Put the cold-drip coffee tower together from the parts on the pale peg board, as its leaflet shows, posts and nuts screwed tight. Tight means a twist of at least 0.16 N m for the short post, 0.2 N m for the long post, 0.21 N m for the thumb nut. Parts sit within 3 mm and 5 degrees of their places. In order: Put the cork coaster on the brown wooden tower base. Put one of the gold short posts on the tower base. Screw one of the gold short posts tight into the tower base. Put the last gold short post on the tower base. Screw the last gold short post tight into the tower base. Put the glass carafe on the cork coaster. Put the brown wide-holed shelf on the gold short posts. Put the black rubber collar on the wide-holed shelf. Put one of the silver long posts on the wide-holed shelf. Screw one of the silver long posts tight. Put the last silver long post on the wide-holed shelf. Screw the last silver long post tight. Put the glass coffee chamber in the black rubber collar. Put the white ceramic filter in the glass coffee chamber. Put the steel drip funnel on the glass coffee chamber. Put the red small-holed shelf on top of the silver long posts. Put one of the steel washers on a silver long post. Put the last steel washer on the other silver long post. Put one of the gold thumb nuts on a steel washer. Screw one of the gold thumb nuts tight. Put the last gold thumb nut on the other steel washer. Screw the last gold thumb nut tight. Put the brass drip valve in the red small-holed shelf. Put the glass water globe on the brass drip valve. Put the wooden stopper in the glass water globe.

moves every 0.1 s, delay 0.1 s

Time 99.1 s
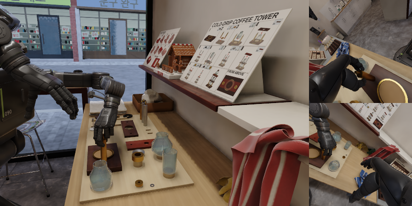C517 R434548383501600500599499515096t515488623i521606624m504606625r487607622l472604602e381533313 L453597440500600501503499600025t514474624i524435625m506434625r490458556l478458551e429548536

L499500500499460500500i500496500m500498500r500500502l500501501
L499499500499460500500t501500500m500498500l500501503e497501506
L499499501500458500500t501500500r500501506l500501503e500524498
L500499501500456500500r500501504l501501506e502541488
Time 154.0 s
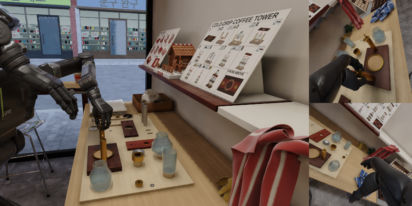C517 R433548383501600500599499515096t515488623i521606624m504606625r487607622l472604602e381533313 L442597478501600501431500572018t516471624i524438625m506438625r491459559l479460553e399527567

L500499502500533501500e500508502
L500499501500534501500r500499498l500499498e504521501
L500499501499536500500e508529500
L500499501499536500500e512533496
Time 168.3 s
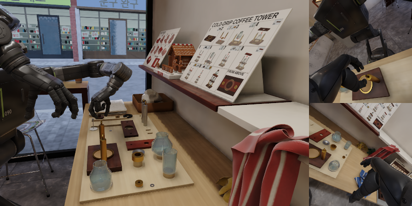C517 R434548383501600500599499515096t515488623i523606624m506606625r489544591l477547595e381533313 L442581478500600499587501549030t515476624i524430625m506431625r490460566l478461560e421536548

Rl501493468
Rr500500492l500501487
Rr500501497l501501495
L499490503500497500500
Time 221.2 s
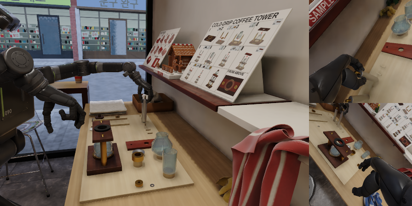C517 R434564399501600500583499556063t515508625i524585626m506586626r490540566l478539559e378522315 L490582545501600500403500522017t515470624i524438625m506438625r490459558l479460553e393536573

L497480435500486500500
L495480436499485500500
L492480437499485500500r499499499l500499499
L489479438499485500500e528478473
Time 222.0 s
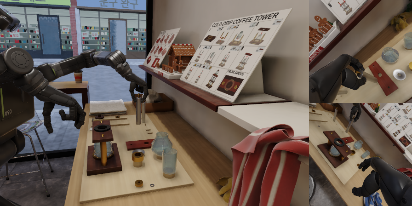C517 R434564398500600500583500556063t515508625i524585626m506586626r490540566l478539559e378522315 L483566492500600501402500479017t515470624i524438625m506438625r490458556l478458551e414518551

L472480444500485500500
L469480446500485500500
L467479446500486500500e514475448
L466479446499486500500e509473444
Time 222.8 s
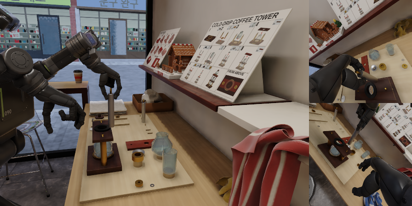C517 R434564398500600500583499556063t515508625i524585626m506586626r490540566l478539559e378522315 L457551445500600501419501442017t515470624i524438625m506438625r490458556l478458551e420495505

L491512488500496500500e501500483
L497513499e504505494
L500505502e501502499
hold
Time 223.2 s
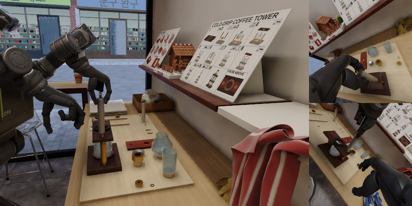C517 R434564398501600500583499556063t515508625i524585626m506586626r490540566l478539559e378521315 L453555439501600501422501437017t515470624i524438625m506438625r490458556l478458551e420495501

hold
hold
hold
hold
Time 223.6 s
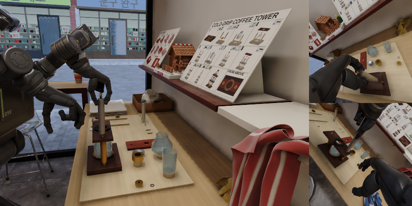C517 R434564398501600500583499556063t515508625i524585626m506586626r490540566l478539559e378522315 L453555439500600501422501437017t515470624i524438625m506438625r490458556l478458551e420495501

hold
L499499502
L499500503t500484495i498508497m500509496r500499500
hold
hold
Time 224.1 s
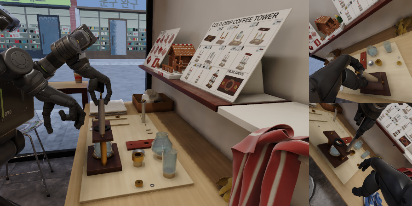C517 R434564398501600500583499556063t515508625i524585626m506586626r490540566l478539559e378522315 L453555440500600501422501437017t515470624i523438625m506438625r490458556l478458551e421496501

hold
L498503502
L498508503500500499500
L499507503
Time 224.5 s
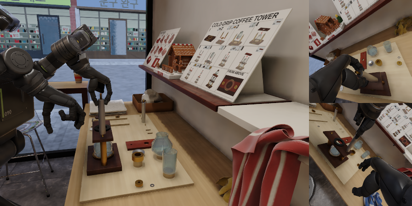C517 R434564398501600500583499556063t515508625i524585626m506586626r490540566l478539559e378522315 L453556440501600501422501437017t515471624i523438625m506438625r490457556l478458551e421496501

L499504502500500499500
hold
hold
hold
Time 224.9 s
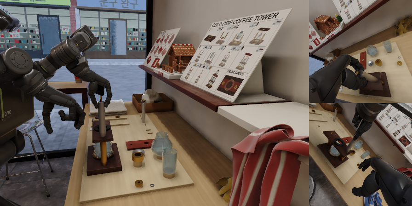C517 R434564398501600500583499556063t515508625i524585626m506586626r490540566l478539559e378522315 L453558440502600501422502437017t515471624i523438625m506439625r490457556l478458551e421496501

L499500502500507500500
L499499502500518500500t500485496i499506498m500508497
L499499502500535500500t499486496m500507497
L500500502500550500500t499487496e500509547
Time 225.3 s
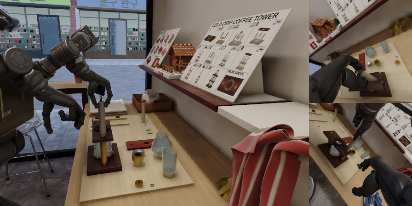C517 R434564398501600500583499556063t515508625i524585626m506586626r490540566l478539559e378522315 L453558440502600501412502453018t515471624i523438625m507439625r490457556l478458551e422498509

L500500502500557500500i500506498
L499500502500559500500t499488497i500505499
L499500501500557500500m499506497e500532550
L500499501499555500500
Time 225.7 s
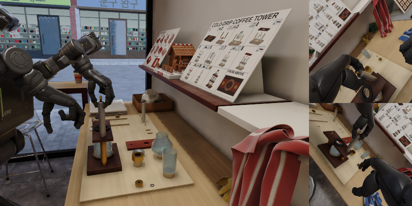C517 R434564398501600500583499556063t515508625i524585626m506586626r490540566l478539559e378521315 L453558440502600500405502532018t515471624i524437625m507439625r490457556l478458551e422507530

L500499501499551500500t499489497
L500500501499549500500e505532517
L500499500499548499500e511539505
L499499500499550500500e520558492
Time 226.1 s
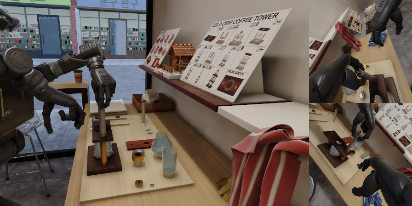C517 R434564398501600500583499556063t515508625i524585626m506586626r490540566l478539559e378522314 L453558440501600499451501587018t515471624i524437625m506439625r490457556l478458551e424522538

L499500501499551500500e522555478
L500500501500554500500
L499500500500557500500
L498500500500558500500e515503452
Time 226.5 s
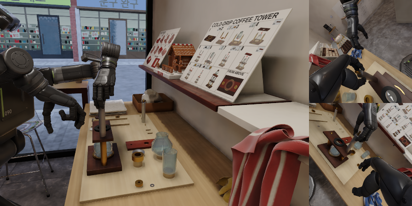C517 R434564398501600500583499556063t515508625i524585626m506586626r490540566l478539559e378521314 L453558440500600498526502597018t515471624i524437625m506439625r490457556l478458551e433538525

L498500500500558500500e512491448
L498499501500545500500e506484460
L498499501501528500500e502484474
L498499502501514500500
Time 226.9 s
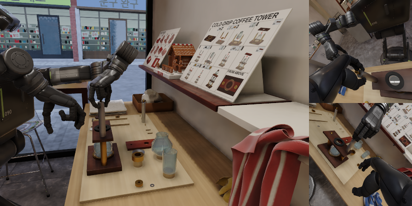C517 R435564398501600500583499556063t515508625i524585626m506586626r490540566l478539559e378522315 L453558440498600498583503555018t515471624i524438625m506439624r490457556l478458551e435534509

hold
hold
L499499501501492498500t500491498m500505498
L498500502501481498500t500497499i500502499m500502499e497497521
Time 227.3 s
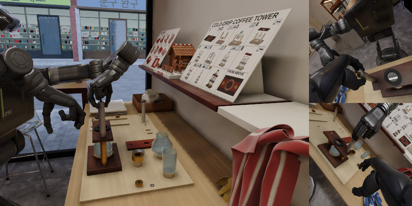C517 R434564398501600500583499556063t515508625i524585626m506586626r490540566l478539559e378522315 L453558440498600499587503549018t514471624i524438625m506439624r490457556l478458551e435533509

L499500502501464498500t500501500i500499500m500499500
L500500502500450499500t501501500i500498500m500499500
L500500501499443500500t501501500i500497500m500498500e485493549
L499499501499441500500t501502500i500497500m500498500
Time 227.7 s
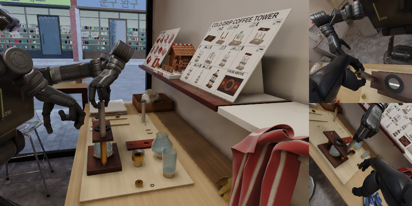C517 R434564398501600500583499556063t515508625i524585626m506586626r490540566l478539559e378522315 L453558440500600500546500589021t514473624i524436625m506437625r490457556l478458551e431531527

L499497501499444500500t500504500i500496500m500497500e479471536
L499498501499448500500t500503500m500497500
L499498500499451499500t500501500i500497500m500497500r500500501l500500501e482463512
L499498500499452499500t501500500r500501502l500502504
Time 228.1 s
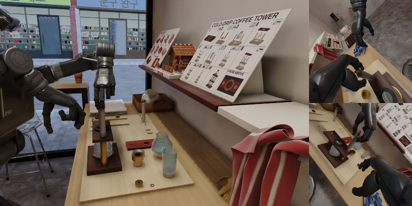C517 R434564398501600500583499556063t515508625i524585626m506586626r490540566l478539559e378522314 L453558440500600501469499595028t514476624i524432625m506433625r490457556l478458551e423518537

L499498500499453500500m500498500r500502506l500501503
L499499500500452500500r500501504l500501504e492465480
L500499501500450499500t500498500m500500501r500501507l501502506
L500499501500448499500t500495500i499504500m500504500e495466461
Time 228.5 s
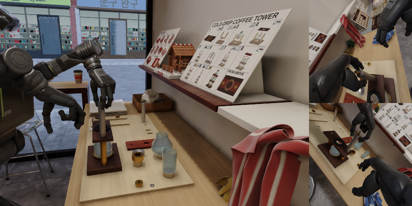C517 R434564398501600500583499556063t515508625i524585626m506586626r490540566l478539559e378522315 L453558440500600500415500552030t515476624i524431625m506431625r490459561l478460555e420503530

L499499501500444500500t500495500l501501503
L499498501500442500500t500495500i500504500m500505500e497475444
L499499501500441500500t500501500i500504500m500504500
L499499501501452500500i500504500m500504500
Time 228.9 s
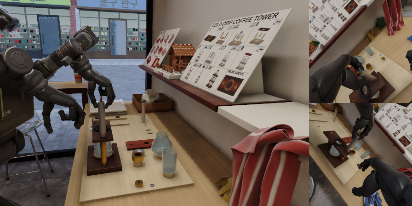C517 R434564398501600500583499556063t515508625i524585626m506586626r490540566l478539559e378522315 L453558440501600500404500473022t514472625i524435625m506436625r490460566l479461559e418493508

L499499501501469500500i500505500m500505500
L499500502500489500500t501498500i500501500m501500500e498497488
L498500502500507501500t501493499i500501499m500501499
L498499501500528501500t501489498i499502499m500503498r500500497l500499498
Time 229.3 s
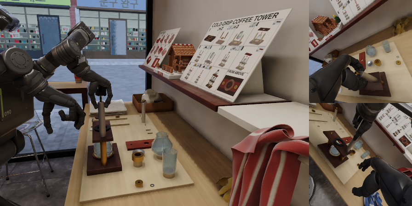C517 R434564398501600500583499556063t515508625i524585626m506586626r490540566l478539559e378521315 L453558440501600500419501442021t515474625i524438625m506438625r490460566l479461559e418492502

L499500501500547500500t501487497i499505499m500505498l501500497
L499499501500556500500t500489497i499506498m500505498r500500497l501499497e502515553
L499499501500558500500t500489497i499507498m500506498r500500497l501499498
L499499500500556500500t499489497l501500498
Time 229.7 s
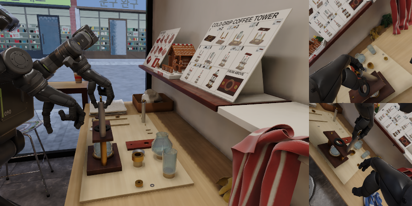C517 R434564398501600500583499556063t515508625i524585626m506586626r490540566l478539559e378521315 L453558440500600501400500505018t516471624i524438625m506438625r490460563l479460556e419498523

L499499500499553500500r500500497l500500498e503532542
L499499500499551500500
L499499500499549500500r500499497l500500498
L499499501499548500500
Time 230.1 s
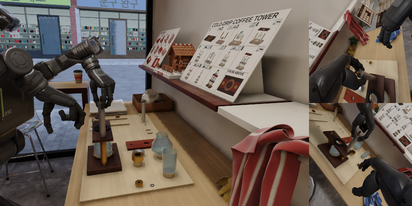C517 R434564398501600500583499556063t515508625i524585626m506586626r490540566l478539559e378522314 L453558440501600501432500573018t515471624i524438625m506438625r490460560l479460554e421512536

L499499501499548500500r500499498l500499498
L498499501500548500500
L498499501500551500500
L499499501500555500500r500499499l500499499
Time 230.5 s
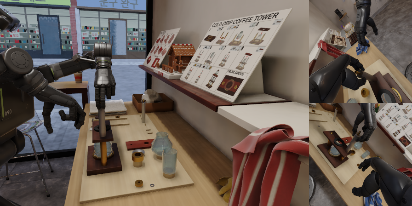C517 R434564398501600500583499556063t515508625i524585626m506586626r490540566l478539559e378522314 L453558440500600500495500600018t515471624i524438625m506438625r490459557l478459552e428527533

L499499501500558500500
L498499501500559500500e515508451
L498499502500552500500
L498499502500537500500
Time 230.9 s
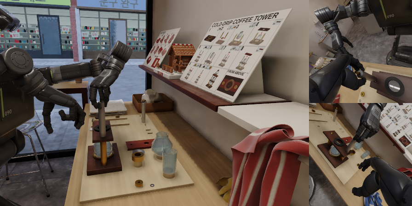C517 R434564398501600500583499556063t515508625i524585626m506586626r490540566l478539559e378521314 L453558440500600499571501570018t515471624i524438625m506438625r490458557l478458551e434532514

L499499502500520499500
L499499502501508499500
hold
hold
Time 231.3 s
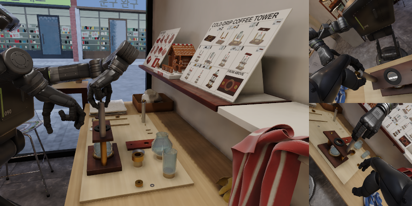C517 R434564398501600500583499556063t515508625i524585626m506586626r490540566l478539559e378521315 L452558440500600499587501549018t515471624i524438625m506439625r490458557l478458551e435532509

L499499501500500500500
L499499501500497500500t500494499i500503499m500503499
L499499502500489500500t500499500i500501500m500501500
L499499502500476499500t500501500i500499500m500499500e496498525
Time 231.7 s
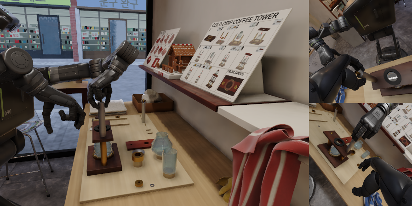C517 R434564398501600500583499556063t515508625i524585626m506586626r490540566l478539559e378521315 L452558440500600500584501554019t514472625i524438625m506438625r490458557l478458551e435532510

L499499502500458499500t501501500i500498500m500498500
L499499502500446500500t501502500i500497500m500498500e487493549
L499499501499441500500t500503500i500497500m500498500
L499498500499442500500t500503500i500495500m500495499r500501502l500501501e480479541
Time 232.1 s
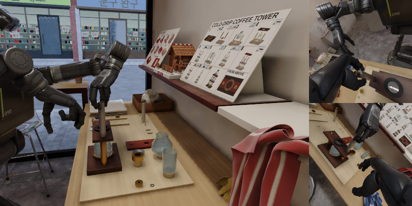C517 R434564398501600500583499556063t515508625i524585626m506586626r490540566l478539559e378522315 L453558440500600501528499596025t514475625i524435625m506435626r490458556l478458551e430529529

L499498500498447499500m500495499r500501504l500501503e478468530
L499498500499451499500t501500500m500497500l500501503
L499499501499453500500r500501506l501501506
L499498501499452500500
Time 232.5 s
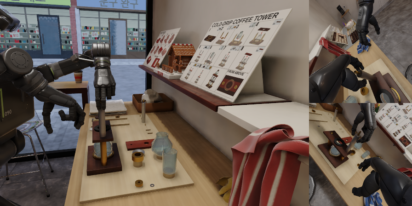C517 R434564398501600500583499556063t515508625i524585626m506586626r490540566l478539559e378522314 L453558440500600500456500590030t515476625i524431625m506430625r490459561l478460555e422516537

L499499501499452500500r500501504l501501504e487461487
L499498500500451499500
L499498500500450499500t500496500i499503500m500503500r500500502
L500499500500446500500t500494500i499505500m500505500e496468456
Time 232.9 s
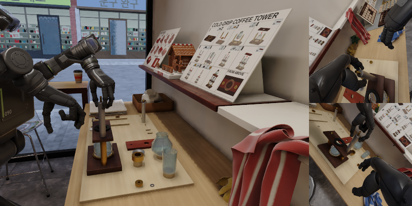C517 R434564398501600500583499556063t515508625i524585626m506586626r490540566l478539559e378522315 L453558440501600500408501539028t515475625i524432625m506431625r490460565l479461559e418500528

L500500501500443500500t500494500i500505500m500505500
L500499501500442500500t500498500i500505500m500505500e496477442
L499499501500444500500t501500500i500505500m500505500
L499499501501457500500i500500499m500505500
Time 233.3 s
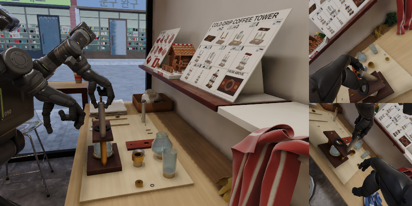C517 R434564398501600500583499556063t515508625i524585626m506586626r490540566l478539559e378522315 L453558440501600500409501459020t514473625i524438626m506437626r490460566l479461559e417491506

L499500501501474501500t501496499i500501499m500501499
L498500501500495501500t501491498i500502499m500502498r500500499
L498500501500513500500t501488497i499505499m500504498r500500497l500500498
L499499501500534500500e500502529
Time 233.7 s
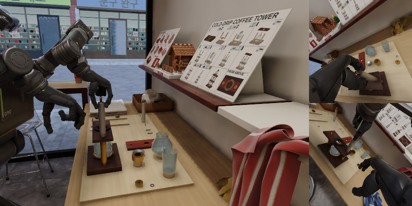C517 R434564398501600500583499556063t515508625i524585626m506586626r490540566l478539559e378521315 L453558440501600500415501447019t515471625i524438625m507438625r490460565l479461559e417491503

L499499501500550501500t500490498r500500497l501500497
L499499501500558500500i499505499r500500497e503517555
L499499501500559500500t500489497i499506499m499505498l501499498
L499499501500555500500t500488497m499506498r500500497l500500498e504530548
